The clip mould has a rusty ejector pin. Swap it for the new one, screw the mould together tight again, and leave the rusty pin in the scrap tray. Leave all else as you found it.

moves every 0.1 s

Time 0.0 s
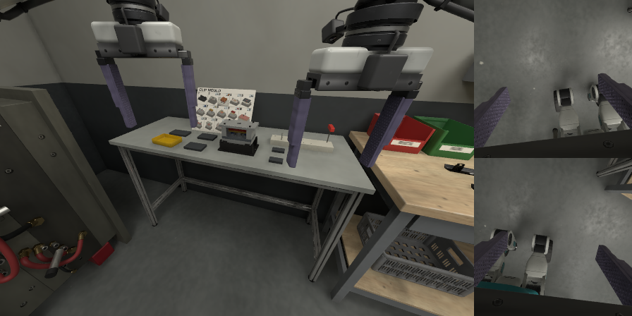C531 R549541314499600499600501501128e607508281 L464532339499600499600501501128e425497283

hold
R500498500 L500498500
R500492500e500492500 L500492500e500492500
R500485500e500484500 L500485500e499484500
R500479500e500479500 L500479500e500479500
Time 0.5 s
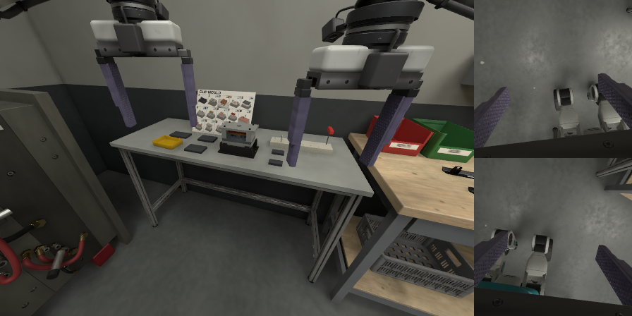C531 R549541314499600499600501501128e606509281 L464532339499600499600501501128e425498283

R500474500e498477500 L500474500e503478500
R500474500e498477500 L500475500e503478500
R500479499e500480500 L500479500e501479500
R500482500e501481500 L500481500e500480500
R500481501e500480500 L500480500e500480500
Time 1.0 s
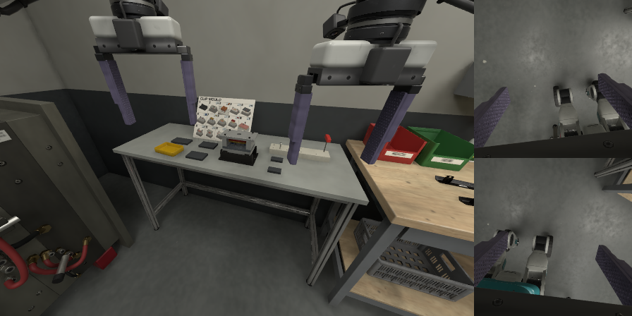C531 R549540314499600499600501501128e606508281 L464530339499600499600501501128e426497283

R500479500e500480500 L500480500e500480500
R500480499e500480500 L500480500e500480500
R500482500e500481500 L500481500e499480500
R500483500e501481500 L500483500e498481500
R500488500e502484500 L500488500e496484500
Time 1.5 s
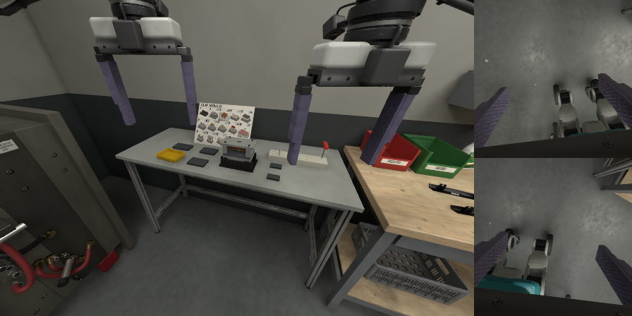C531 R549540314499600499600501501128e606509281 L464531339499600499600501501128e425498283

R500495500 L500495500e497492501
hold
hold
hold
hold
hold
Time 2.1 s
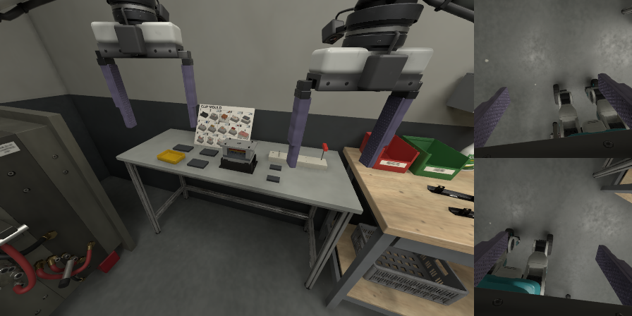C531 R549541314499600499600501501128e607508281 L464532339499600499600501501128e424497283

B506500504
B516500510
B528500517
B539501523
L499501502 B548501528
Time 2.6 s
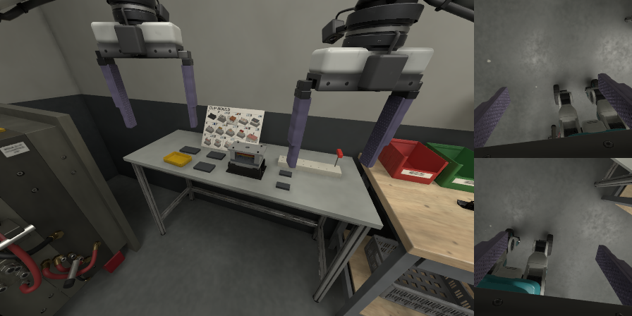C531 R549541314499600499600501501128e607508277 L464532339499600499600501501128e425497281

R499500502 B554502533
B559502536
B563502538
L499501501 B564502539
B563503539
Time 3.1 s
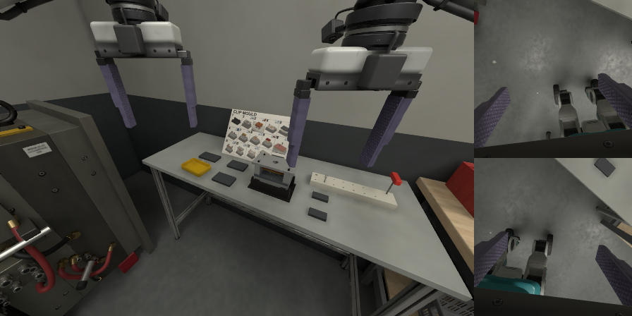C531 R549541314499600499600501501128e607508275 L464532338499600499600501501128e425497280

R499500499 B560502537
B555502534
B549501529
B540501524
B530501518
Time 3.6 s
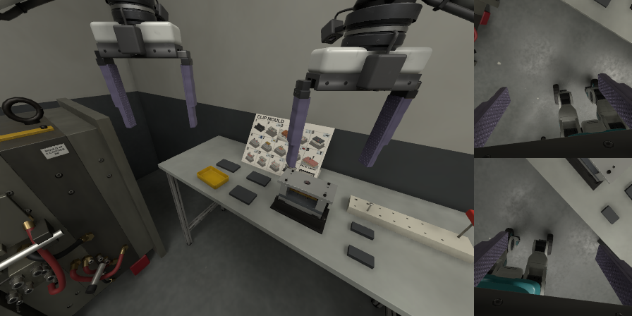C531 R549542314499600499600501501128e606508280 L464532338499600499600501501128e424497282

R501499498 L501498498 B519500512
B508500505
B505500495
B510500482
B519499470
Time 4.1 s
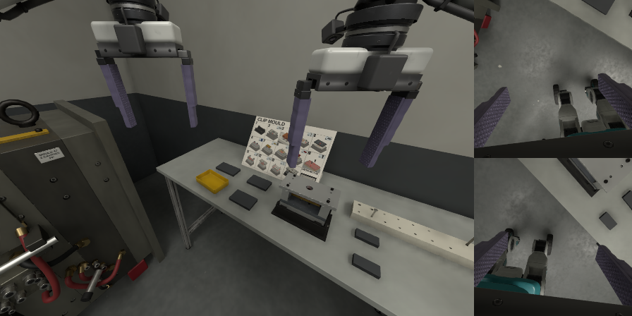C531 R549541314499600499600501501128e606508282 L464532339499600500600501501128e424497282

L502502504 B528499458
R502501502 B535499448
B541498439
B545497432
B547497428
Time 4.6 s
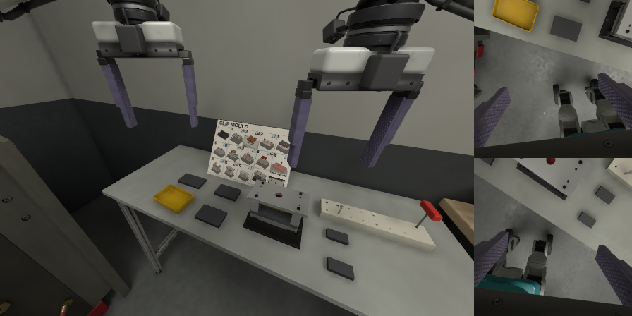C531 R549541314499600499600501501128e607508281 L464532339499600499600501501128e425497283

B547497427
L501500500 B547497427
B545497430
B542497435
L500500499 B537497443
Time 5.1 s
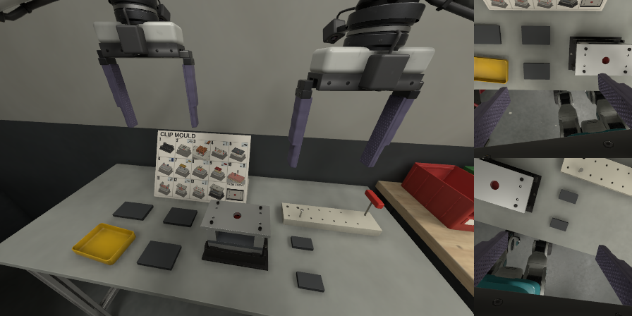C531 R549541314499600499600501501128e605508280 L464532339499600499600501501128e424497279

B531498453
L499499498 B524499463
B516500475
B507500488
R498499499 L498499498
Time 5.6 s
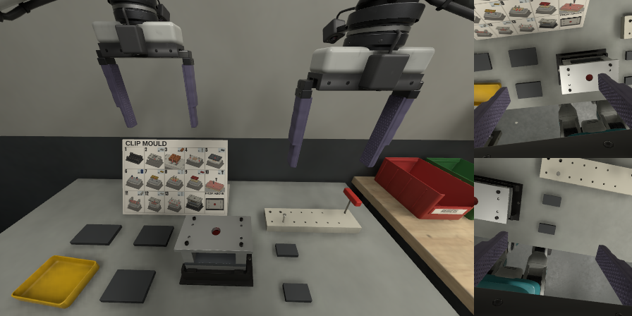C531 R549541314499600499600501501128e607508280 L464532339499600499600501501128e425497283

hold
hold
hold
hold
hold
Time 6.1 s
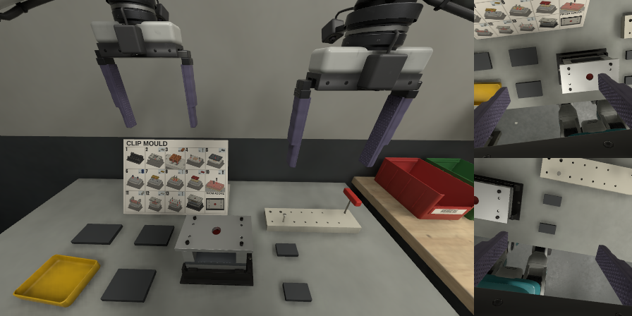C531 R549541314499600499600501501128e606508281 L464532338499600499600501501128e424497283

R508507505500506500474e507497493 L491509496500493500500e486498493
R518515512500514500500e513495486 L481519491500486500500e473495484
R527521517500520500500e517495482 L473526486500480500500e464497479
R533524520500523500500e518499484 L468531483500476500500e459504479
R536526522500525500500e517507489 L466535483500475499500e458510480
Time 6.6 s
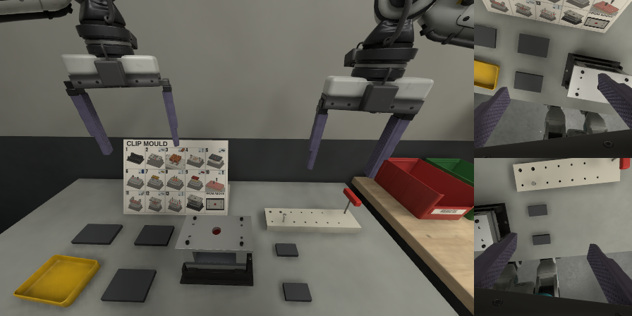C531 R562552322499600499595501468102e613507274 L451545332499600500594501534128e409497275

R536526523501526500500 L465536484500474499500
R535527524501525500500 L466535483499474500500
R534527525500525500500 L468533483499475500500
R534527525500526499500 L467534484499474500500
R534527524501526499500 L465534485499474500500
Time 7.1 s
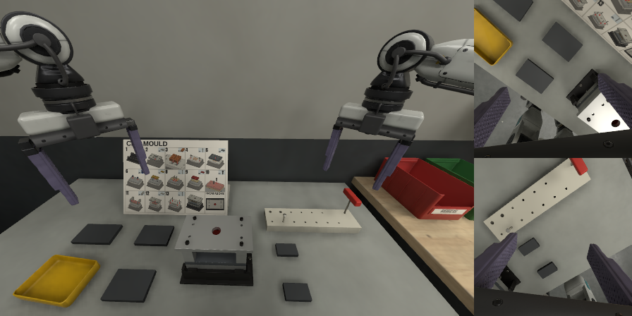C531 R581567334499600499568500427102e619514273 L431565322500600499566501575128e389506263

R534527522501525499500 L465535484500474500500
R535527521500525500500 L467535483500474500500
R534527522501525500500 L467535484500475500500
R534527522501525499500e500508503 L467534485499476500500
R534527521500525499500 L471530486499478500500e484527481
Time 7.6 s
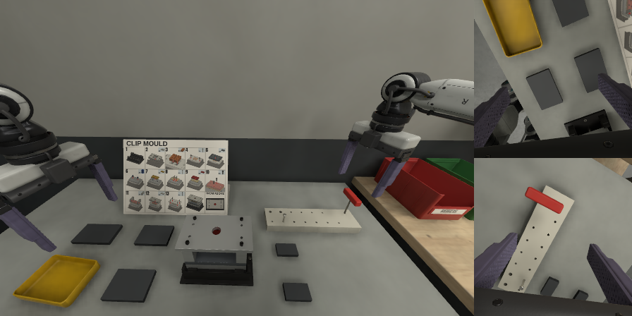C531 R600582346499600500525500403102e621521275 L413584313501600499523501597128e376520250

R532527521501524500500 L475525488500481501500e487525483
R526529517501519500500 L481519491500485501500
R517528511501513499500 L487513493500490500500
R508523506501507499500 L493507496500495500500
R502516503
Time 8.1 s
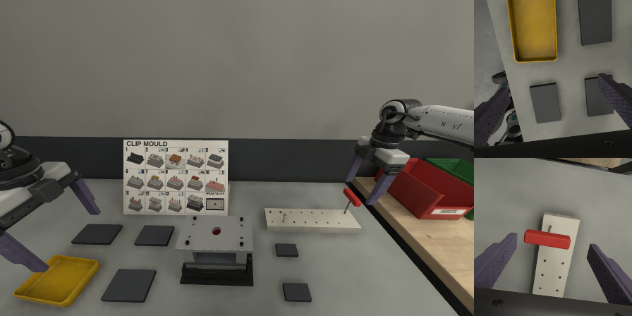C531 R610596352499600500499500400102e619527279 L405592309501600500502500600128e371530243

R500508501
hold
hold
hold
R500511502
R499522503
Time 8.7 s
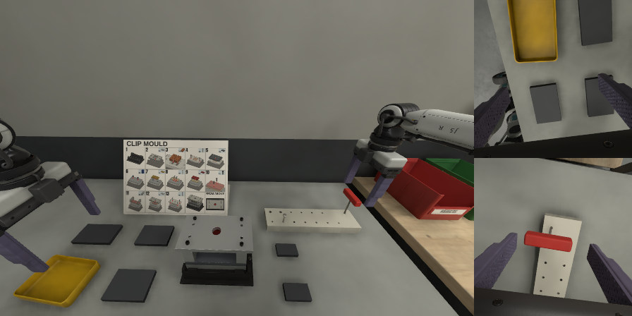C531 R610599353499600501499501400102e619529279 L405592309501600500503500600128e371529243

R499527502
R499527501
R499522500
R500516500
R500508500
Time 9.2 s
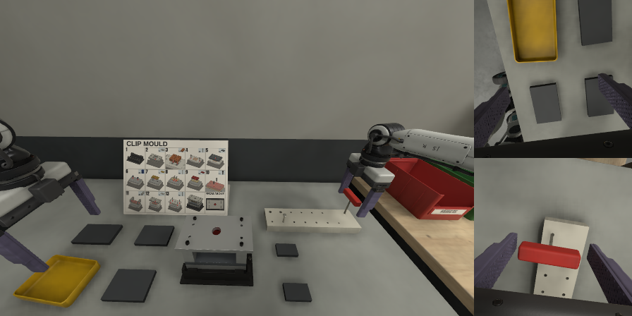C531 R610612353499600501499501400102e619534280 L405592309501600500503500600128e371529243

R500502500
hold
R500500500500501500460
R500500500500501500460
R500500500500500500460
hold
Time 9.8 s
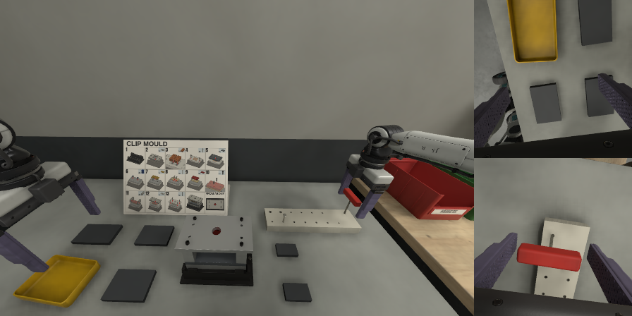C531 R610613353499600501498501400102e619534280 L405592309501600500503500600128e371529243

hold
R500500500500500500460
R500500500500500500490
R500500500500500500490
R500500500500500500490
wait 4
R500499500
R500498501
R500497501
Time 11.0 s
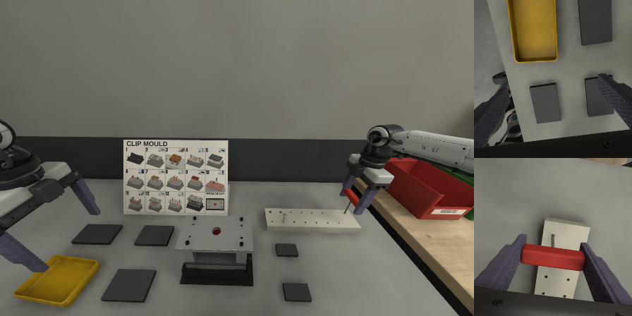C531 R610612354499600501498501400075e619534281 L405592309501600500503500600128e371529243

R500496500
R500495500
R500494500
R499490500
R499486500
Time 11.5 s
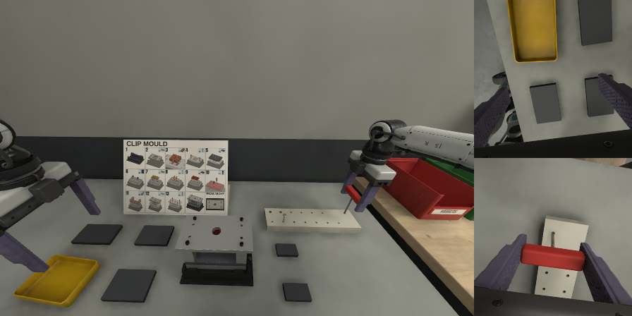C531 R610608354499600501498501400075e619533280 L405592309501600500503500600128e371529243

R500484500
R500484500
R500489500
hold
hold
hold
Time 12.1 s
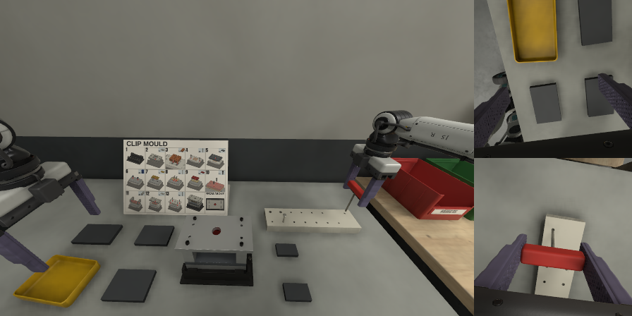C531 R610603354499600501498501400075e619531280 L405592309501600500503500600128e371529243

R487496496500511500500
R473490492500523500500
R463484489500532500500
R456482487499538501500
R453482486499541501500
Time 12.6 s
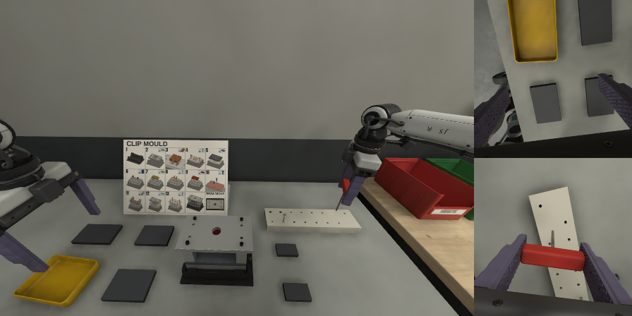C531 R594597349500600501454501411075e619526279 L405592309501600500503500600128e371529243

R453483486500542500500
R454483485500542500500e489483503
R454482485500543501500e487481504
R453482486500543501500e484482506
R453483486499542501500e481482507
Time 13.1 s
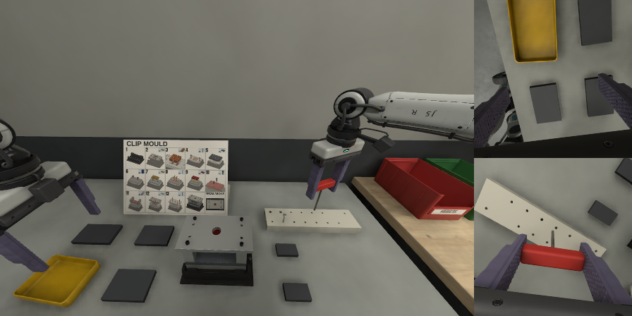C531 R567587342501600502404501472075e612517281 L405592309501600500503500600128e371529243

R453483486499542501500
R453483485500542500500
R454483485500542500500
R455483486500543500500
R454483487500543501500
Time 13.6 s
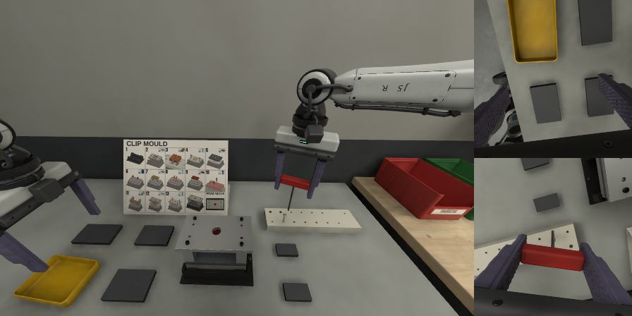C531 R541577334502600501413501550075e598506285 L405592309501600500503500600128e371529243

R453484488500542501500e465479502
R453484488500542501500e463478500
R455484487500541500500e463480498
R461485488500537500500
R467489490500532501500 L500500500
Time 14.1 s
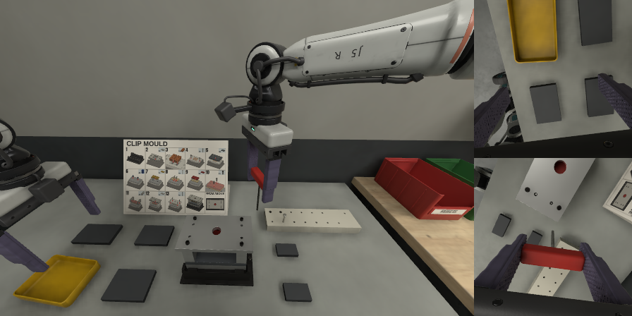C531 R517569328502600500473501596075e579495284 L405592309501600500503500600128e371529243

R476496493500522501500
R486503495500513501500
R494504497500506501500
hold
hold
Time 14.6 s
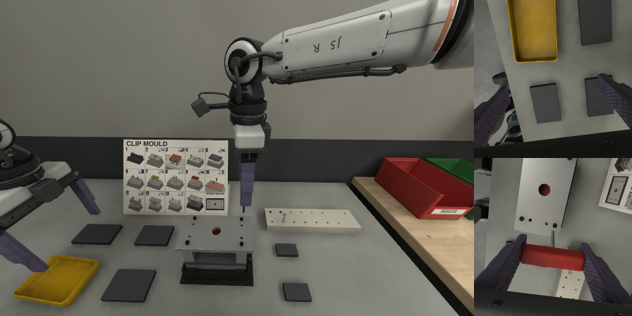C531 R510569326501600500497500600075e573494284 L405592309501600500503500600128e371529243

R498507502500480500500
R496514503500463499500
R496516503500468500500
R497514501500481500500
R498510500500491500500
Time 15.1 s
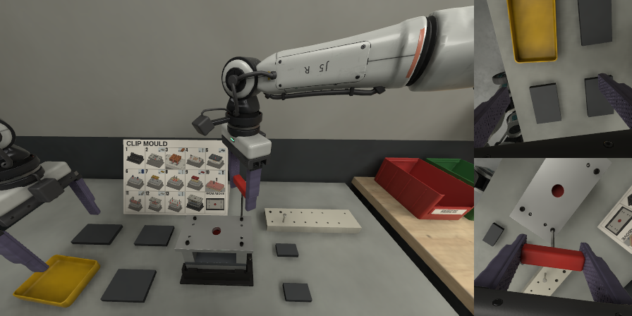C531 R508575326501600500454501589075e573499288 L405592309501600500503500600128e371529243

R499505500
R500504500
R500505500500499500500
R500505500500492500500
R500505500500487500500
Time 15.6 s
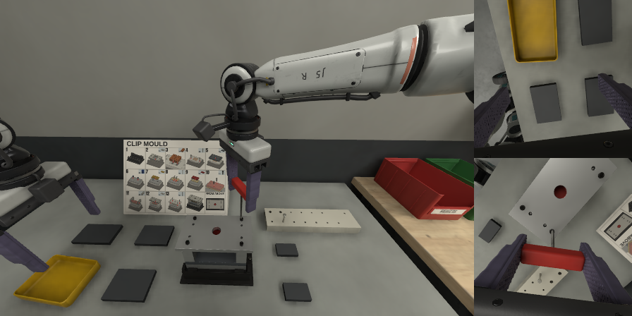C531 R508576327501600501447500585075e573500289 L405592309501600500503500600128e371529243

R500505500499490500500
hold
hold
hold
R501503500500504500500
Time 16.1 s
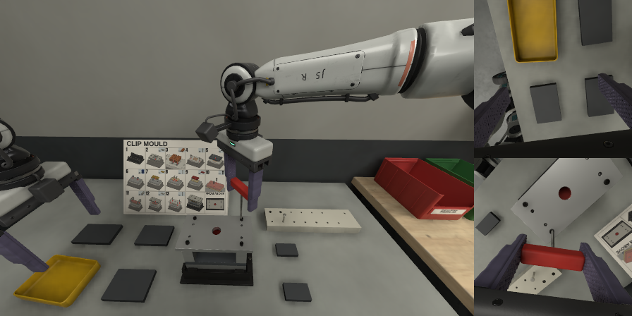C531 R507576327501600500440501580075e573501289 L405592309501600500503500600128e371529243

R502502499500508500500
R503502499500510500500
R503502499499510500500
R502503500499510499500
R500503500499507499500
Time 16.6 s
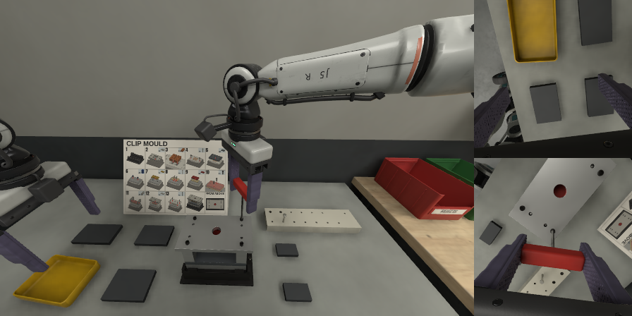C531 R508577326501600500454500589075e574500288 L405592309501600500503500600128e371529243

R500502499500494499500
R500502499500482500500
R500502500500485500500
hold
hold
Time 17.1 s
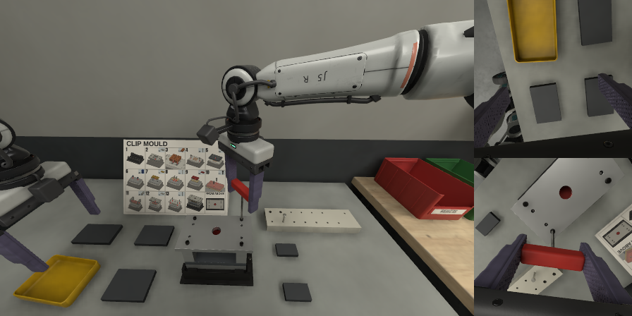C531 R508577326501600501440500580075e574501289 L405592309501600500503500600128e371529243

R500501500499477500500
R500501500499455500500
R500501500500447500500e504510505
R500501500500447500500
R500501500500447500500
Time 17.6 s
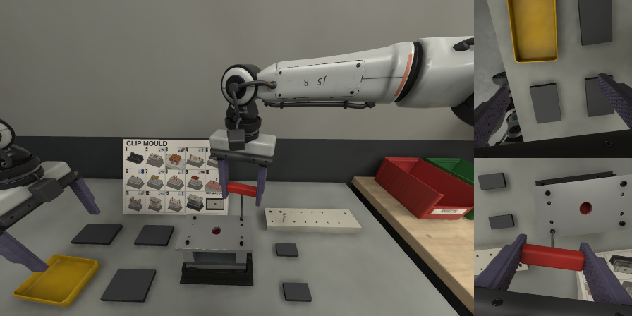C531 R508577326501600501402501519075e575505292 L405592309501600500503500600128e371529243

R500501500499446500500
R500501500499447500500
R500502500500447501500
R500502500500447501500e504509504
R500502500500447500500
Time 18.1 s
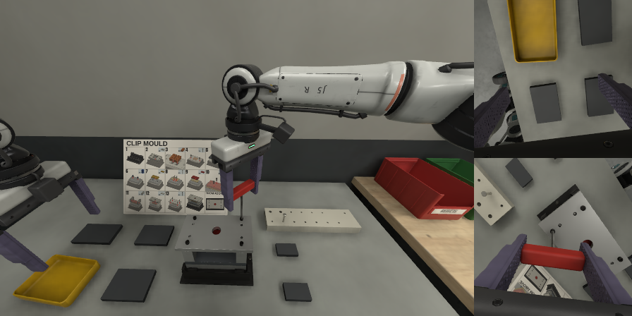C531 R508577325500600502432501427075e577511295 L405591309501600500503500600128e371529243

R499501500500447500500
R499501500499447500500
R499501500499447500500
R499501500500446501500
R500501500500446501500
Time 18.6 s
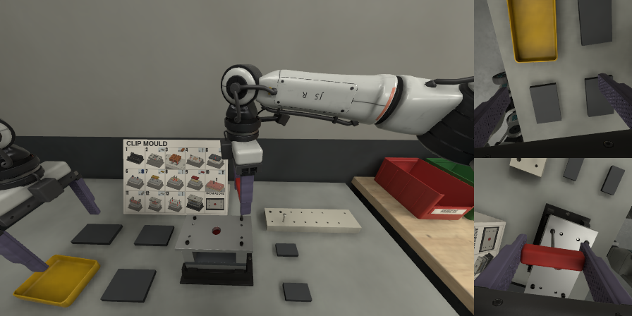C531 R509577325500600501527501404075e578517297 L405592309501600500503500600128e371529243

R500501500499447501500e500507503
R500501500499447500500
R499501500500447500500
R499501500500447500500
R499501500499447500500
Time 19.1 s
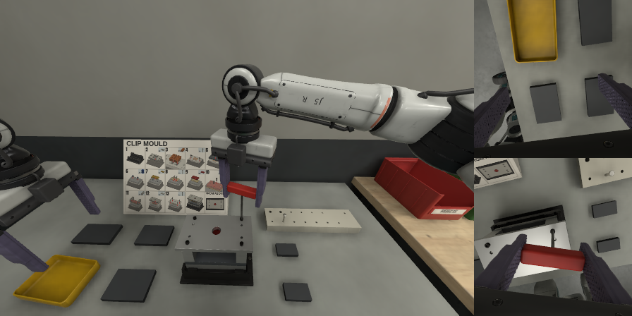C531 R510577326500600500596500472075e578521298 L405592309501600500503500600128e371529243

R499501500499447500500
R499501500499447501500e501505501
R499501500500447501500
R499501499500450500500
R499501499500469500500
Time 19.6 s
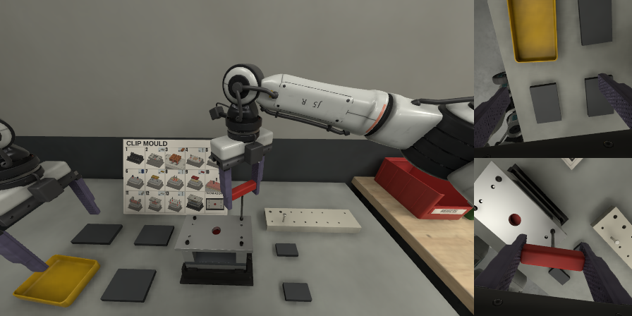C531 R509576327500600499576500565075e577524299 L405592309501600500503500600128e371529243

hold
hold
hold
R500501500499504500500
R500500500499509500500
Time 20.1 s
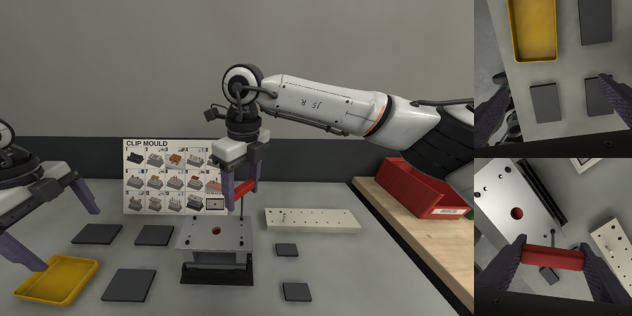C531 R509576327501600500571500571075e577524299 L405592309501600500503500600128e371529243

R500499499500510500500
R500497499500508501500
R500495500499505501500
R500494500499503500500
R500493500
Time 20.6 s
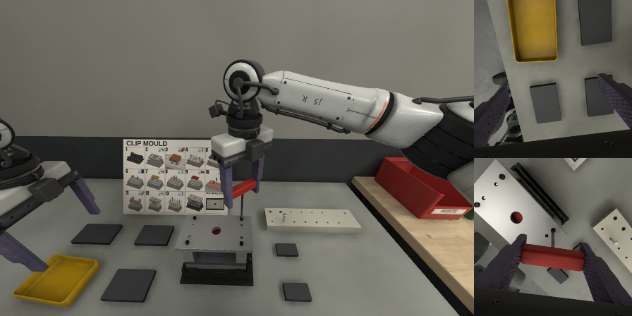C531 R509575327500600498580501561075e577523299 L405592309501600500503500600128e371529243

R499492500500501500500
R497486499500504500500
R495482497500510500500
R494486496500524500500
R493493496500539500500
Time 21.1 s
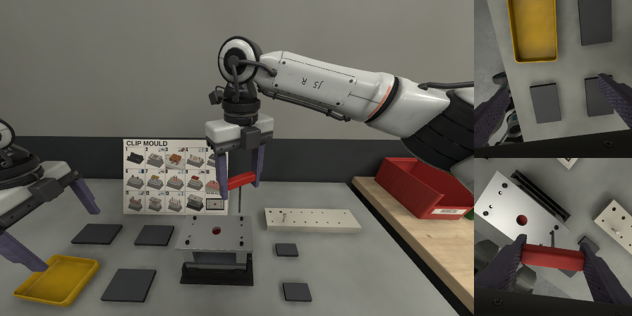C531 R508568325500600499590501543075e575519298 L405592309501600500503500600128e371529243

R491498496500545500500
R490499496500545500500e493489497
R490499495500545500500
R489499495500545500500
R489499495500546500500
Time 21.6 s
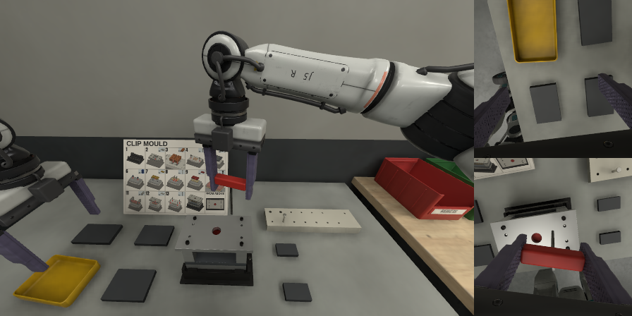C531 R503567322499600499591500460075e571514296 L405592309501600500503500600128e371529243

R489499495500546501500
R489500495500545501500
R490500495500545500500
R490500495500546500500
R490499495500546500500e491488494
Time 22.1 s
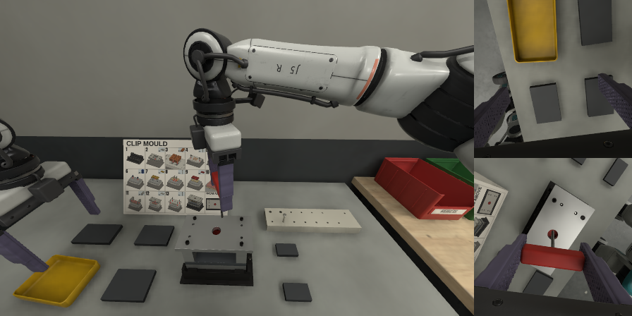C531 R496567319499600500527500404075e566510295 L405592309501600500503500600128e371529243

R489499495500545500500e490487493
R488499495500545500500
R489499495500546500500
R490499495500546500500
R490499495501545500500
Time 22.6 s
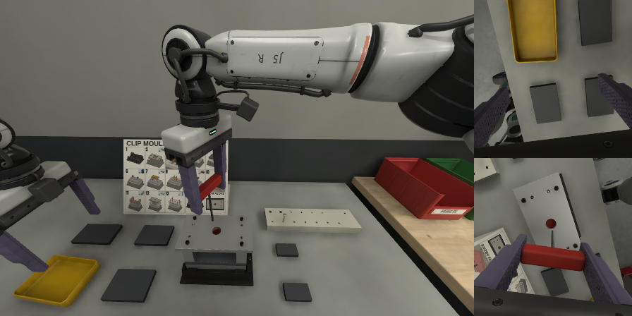C531 R490566316500600501443500418075e560504291 L405592309501600500503500600128e371529243

R490500495501545500500
R489499495500546500500
R489498495500546500500
R489498495500545500500e488487489
R489499495500545501500
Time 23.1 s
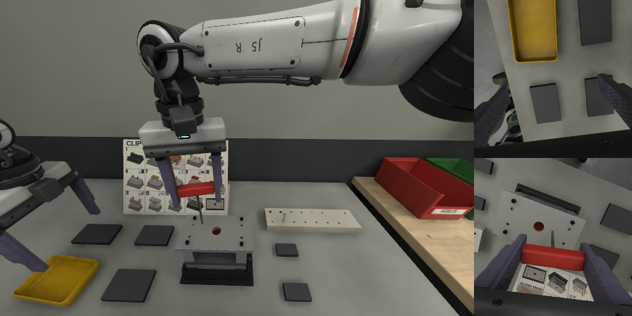C531 R483566313501600501400501491075e554498287 L405592309501600500503500600128e371529243

R489500494500546500500
R490500494500546500500
R490499495500545500500
R490499495500545500500
R489500495500546500500
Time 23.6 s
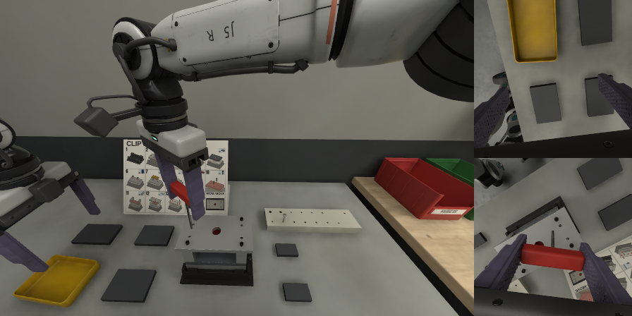C531 R477566311501600500429501571075e547494281 L405592309501600500503500600128e371529243

R490501495500544500500e489498493
R493504496500533500500e495504502
R495507497500520500500e499507506
R498506498500510500500e500505504
hold
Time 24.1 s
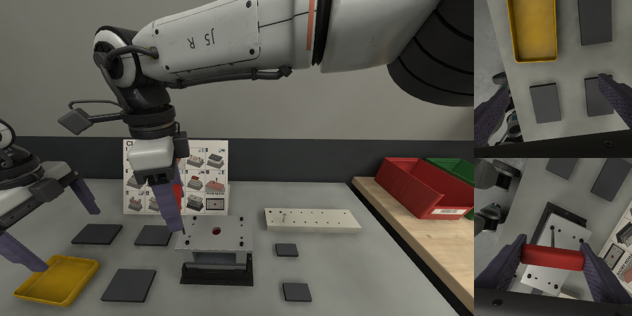C531 R474568310501600500475501597075e544495281 L405592309501600500503500600128e371529243

hold
hold
R500504501500494500500
R501509501500488500500
R501511500500486500500
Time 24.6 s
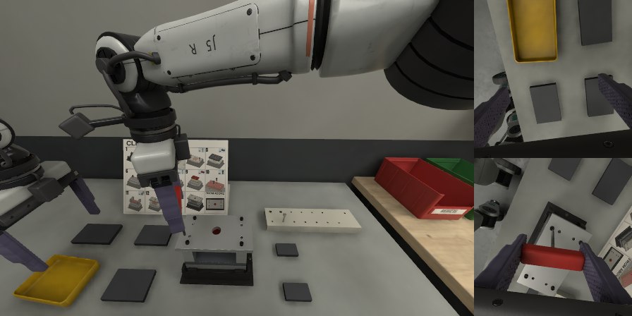C531 R474570310501600500467501594075e544496282 L405592309501600500503500600128e371529243

R500510501500486500500
R500510501500490500500
R500510500
R501507500500499500500
R501505500
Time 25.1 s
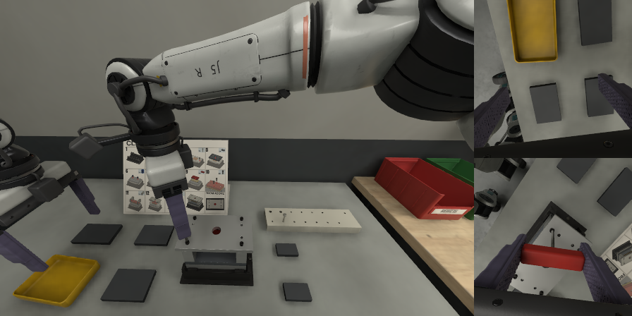C531 R474575310501600500454501589075e545498284 L405592309501600500503500600128e371529243

R500505500
R500505500500499500500
R500504501500492500500
R500502501500487500500
R500502501501490500500
